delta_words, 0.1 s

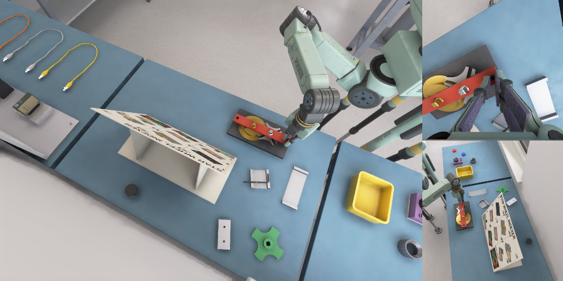R 301 715 323, 0 100 0, 60 0 -80, 9. Base. Camera 776, 2 92 40, 100 -2 0

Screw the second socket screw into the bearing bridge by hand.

R left 1 down 1 away 1 cw 10 close 2 B500500500
